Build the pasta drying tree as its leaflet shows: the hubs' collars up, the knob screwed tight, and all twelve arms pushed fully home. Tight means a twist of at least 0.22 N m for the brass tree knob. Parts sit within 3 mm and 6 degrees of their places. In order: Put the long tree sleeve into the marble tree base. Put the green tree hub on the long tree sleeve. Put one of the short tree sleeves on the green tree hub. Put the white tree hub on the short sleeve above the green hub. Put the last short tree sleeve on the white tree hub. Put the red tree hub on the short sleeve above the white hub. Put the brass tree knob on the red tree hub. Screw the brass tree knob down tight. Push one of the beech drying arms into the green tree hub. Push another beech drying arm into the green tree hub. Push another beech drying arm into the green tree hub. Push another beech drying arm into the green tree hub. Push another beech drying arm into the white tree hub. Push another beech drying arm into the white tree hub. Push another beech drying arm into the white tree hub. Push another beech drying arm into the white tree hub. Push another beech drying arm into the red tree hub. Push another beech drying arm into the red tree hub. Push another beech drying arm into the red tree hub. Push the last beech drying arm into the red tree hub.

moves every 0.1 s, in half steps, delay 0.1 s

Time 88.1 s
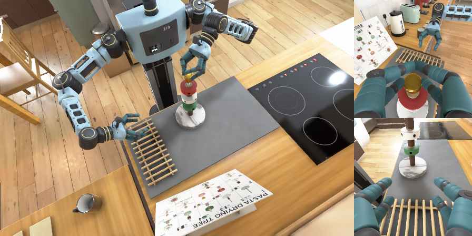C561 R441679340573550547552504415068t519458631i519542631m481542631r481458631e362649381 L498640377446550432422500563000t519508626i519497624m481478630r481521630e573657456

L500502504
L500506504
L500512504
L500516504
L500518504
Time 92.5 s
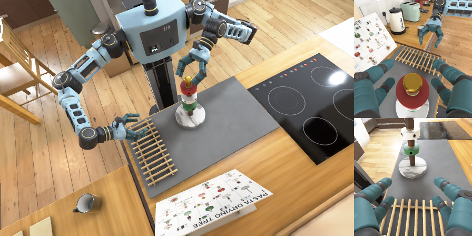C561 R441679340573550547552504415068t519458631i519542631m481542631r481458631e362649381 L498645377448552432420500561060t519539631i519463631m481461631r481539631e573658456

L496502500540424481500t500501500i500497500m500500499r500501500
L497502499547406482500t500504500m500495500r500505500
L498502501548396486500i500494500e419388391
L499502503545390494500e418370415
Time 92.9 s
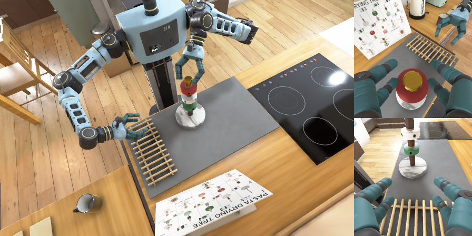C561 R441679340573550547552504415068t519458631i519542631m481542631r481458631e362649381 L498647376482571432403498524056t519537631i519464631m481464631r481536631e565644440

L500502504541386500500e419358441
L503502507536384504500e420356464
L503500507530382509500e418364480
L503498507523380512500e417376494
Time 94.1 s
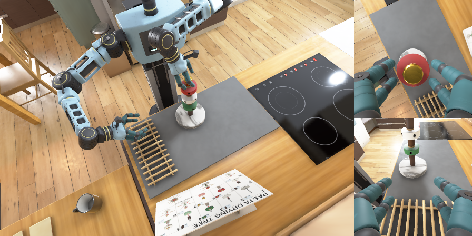C561 R441679340573550547552504415068t519458631i519542631m481542631r481458631e362648381 L498649378535594504511500401058t519537631i519463631m481464631r481537631e529599434

L505500502490382517500
L505498502487382516500t500495500i500505500m500505500r500495500
L504498505486382513500e521492513
L504498505483382511500t500495500i500505500m500505500r500495500
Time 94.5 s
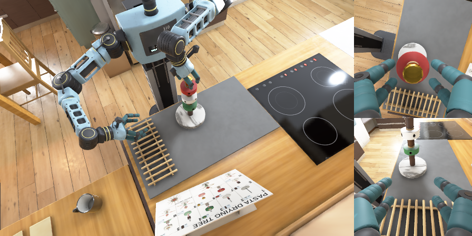C561 R441679340573550547552504415068t519458631i519542631m481542631r481458631e362648381 L498649378518597517571499429057t519537631i519464631m481464631r481536631e530600433

L504498505480382509500t500497500i500505500m500505500r500495500
L505498507476382506500t500490498i500515497m500515497r500485497
L503498507475384502500t500496499i500506499m500506499r500495499
L503498507478394499500t500501500i500498500m500498500r500502500
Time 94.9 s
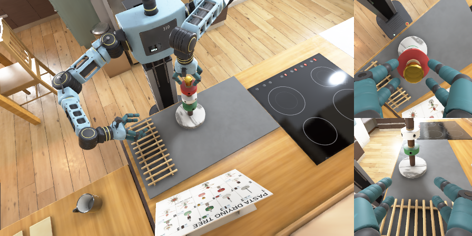C561 R441679340573550547552504415068t519458631i519542631m481542631r481458631e362648381 L498649378502599513599499488043t519530631i519471631m481471631r481529631e535597438

L500498506481410497500
L500498504486434497500t500490501i500510501m500510501r500491501
L500500504t500489501i500511501m500511501r500489501
Lt500488500i500511500m500511500
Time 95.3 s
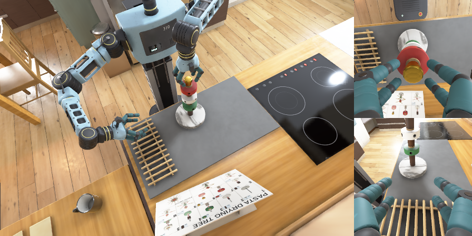C561 R441679340573550547552504415068t519458631i519542631m481542631r481458631e362648381 L498649378500600501591499541040t519529631i519472631m481472631r481528631e536591444

Lt500497500i500502500m500502500r500498500
Lt500492497i500511496m500512496r500489496
L502500504t500495500i500505500m500505500r500495500
hold
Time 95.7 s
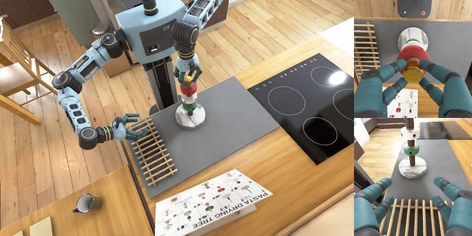C561 R441679340573550547552504415068t519458631i519542631m481542631r481458631e362648381 L498649378500600500588500547019t519517631i519483631m481483631r481518631e536591445

Lt500496499i500506498m500508497r500493498
L502500504500506500500t500487494i500520490m500522489r500479490
L502502504500546500500t500483490i500527484m500529483r500472484
L502500504500590500500t500486493i500522488m500524487r500476487e512518488
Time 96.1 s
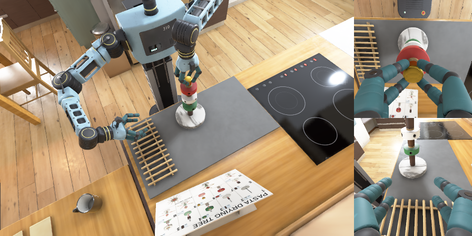C561 R441679340573550547552504415068t519458631i519542631m481542631r481458631e362648381 L498649378500600500589500545007t519512630i519489629m481487630r481514630e536591445

L502500504500624500500t499489494m500522488r500478488
L502500504500638500500t499487494i500523488m500525486r500474486
L502500504500642500500t499486494i500524487m500526486
L502500504500644500500m500526485r500473485
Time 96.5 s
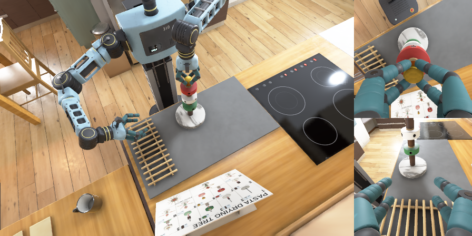C561 R441679340573550547552504415068t519458631i519542631m481542631r481458631e362649381 L498649378500600500598500480004t520510628i519490629m481489629r481513630e540595443

L502500504500646500500
L502500504500646500500m500525486r500474486
L501500502500646500500t499487494i500522488m500524487r500475487e514528481
L501500502500646500500t499488495i500521489m500523488r500476488
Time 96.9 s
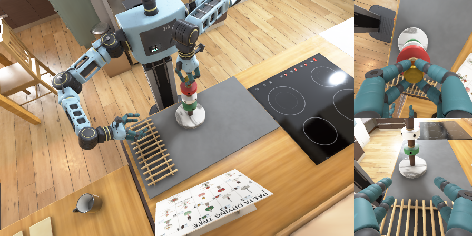C561 R441679340573550547552504415068t519458631i519542631m481542631r481458631e362649381 L498649378500600500552500415004t520510629i519490629m481489629r481513630e544601440

L501500502500646500500
L501500502500646500500t499489495i500520490m500522489r500478489
L501500502500646500500m500521490r500479490
L499500503500646500500t498490496i500518492m500520491r500480491
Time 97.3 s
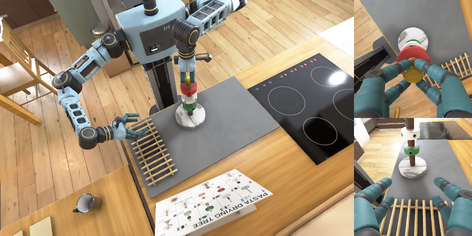C561 R441679340573550547552504415068t519458631i519542631m481542631r481458631e362648381 L498649378500600500473500404004t520510629i519489629m481489630r481512630e546605437

L499500503500646500500t498491496i500517492m500519491r500481491e505524487
L499500503500644500500m500518491r500482492
L499500503500646500500t499492497i500516493m500517492r500483493
L499500503500646500500t499493498i500514494m500516493r500484494
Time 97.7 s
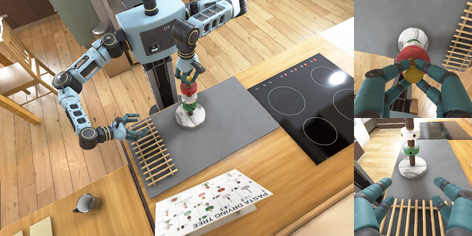C561 R441679340573550547552504415068t519458631i519542631m481542631r481458631e362649381 L498649378500600500416500445005t520510629i519489630m481489630r481513630e547608436

L499502503501646502500m500515493r500485493
L500502504501646502500t499494498i500513495m500514494r500486494
L500502504500646500500t499495498i500512496m500513495r500487495e502520490
L500502504500646500500t499496499i500510497m500511496r500489496e500508496
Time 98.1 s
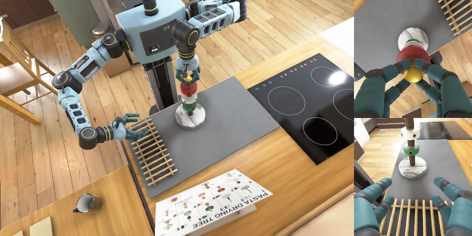C561 R441679340573550547552504415068t519458631i519542631m481542631r481458631e362649381 L498649378500600500403500524005t520510630i519489630m481488630r481513630e548613433

L500502504500646500500t498497499i500508497m500509497r500491497e499502498
L500502504500646500500t498498499i500507497m500508497r500492497
L500502504500646500500t498499500i500505498m500506498r500494498e499502498
L500502504500646500500t499500500i500503499m500505498r500496499e497500499
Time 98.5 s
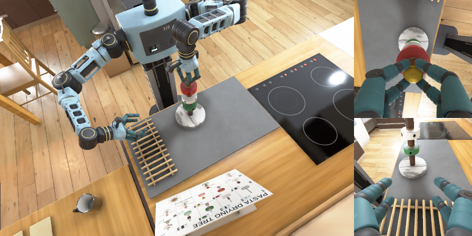C561 R441679340573550547552504415068t519458631i519542631m481542631r481458631e362648381 L498649378500600500452500587006t520510630i519488630m481488631r481513631e548614433

L500502504500646500500
L500502504502638499500t499500500m500504499r500496499
L500502504502600499500i500502499
L500502504502556499500r500496499
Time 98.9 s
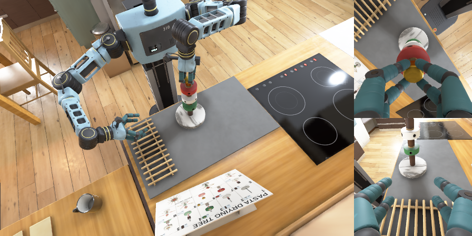C561 R441679340573550547552504415068t519458631i519542631m481542631r481458631e362649381 L498649378500600500538500592007t520511630i519488630m481487631r481514631e548615432

Lm500504499r500497499
Li500502500
Lm500503499
Lt499500500
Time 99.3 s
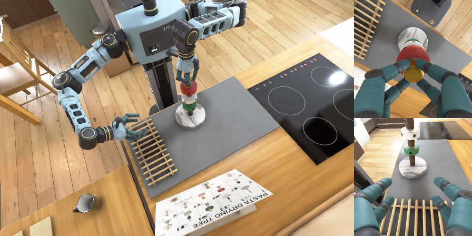C561 R441679340573550547552504415068t519458631i519542631m481542631r481458631e362649381 L498649378501600500553500585007t520511630i519488630m481488631r481514631e548616432

Lt499502500i500501500m500502499r500498499
Lt499507501i500495500m500496500r500503500
L502500506501474502500t499512501i500489500m500490500r500509500
L502500506500432500500t499513501i500487501m500488500r500510500e499484507
L502500504498390501500t499509500i500489500m500489500r500510500
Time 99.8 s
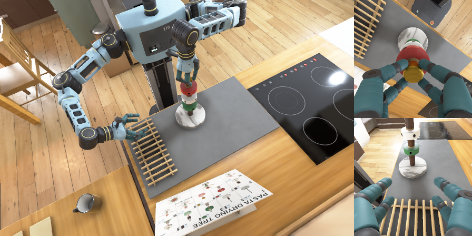C561 R441679340573550547552504415068t519458631i519542631m481542631r481458631e362649381 L498649378500600501542499591025t519521631i519480631m481480631r481520631e548615432

L500498504500366500500i500494500m500494500r500505500
L500498504498358501500t500501500i500498500m500498500
L502498504500356500500
L502498504500354500500e494476511
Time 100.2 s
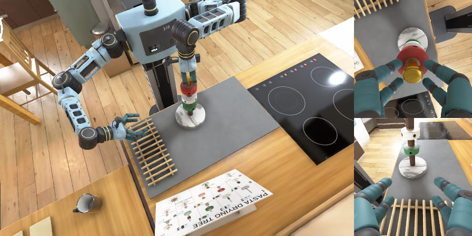C561 R441679340573550547552504415068t519458631i519542631m481542631r481458631e362648381 L498649378500600500477500597035t518525631i519475631m481475631r481525631e548612434

L502498504500354500500
L502498504500354500500
L502498504498354501500
L502500504498354501500e490472513
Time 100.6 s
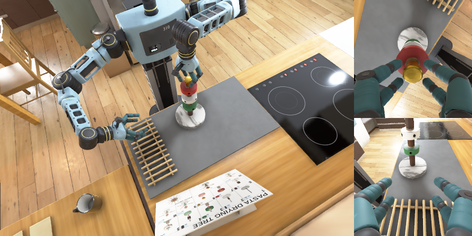C561 R441679340573550547552504415068t519458631i519542631m481542631r481458631e362649381 L498649378500600501408500539034t519525631i519475631m481475631r481525631e547607436

L502500504499354498500
L502500504500354500500
L500498504500354500500
L502498504500354500500
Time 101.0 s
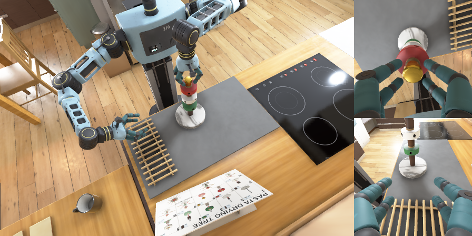C561 R441679340573550547552504415068t519458631i519542631m481542631r481458631e362649381 L498649378500600500405500469034t519525631i519475631m481475631r481525631e545604438

L502498504500354500500e480470515
L502498504500354500500
L502498504500354500500
L500498504500356500500
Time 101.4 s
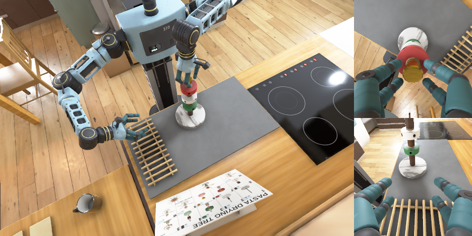C561 R441679340573550547552504415068t519458631i519542631m481542631r481458631e362649381 L498649378500600500459500409034t519525631i519475631m481475631r481525631e543599440

L502500504500356500500e473470514
L502500504499354498500
L502498504499354498500
L502498504500354500500
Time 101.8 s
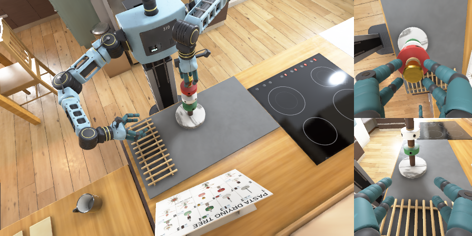C561 R441679340573550547552504415068t519458631i519542631m481542631r481458631e362649381 L498649378500600500538500408034t519525631i519475631m481475631r481525631e539594443

L502498504500354500500
L502498504500354500500e461472515
L502500504500354500500
L502498504500354500500e469482509
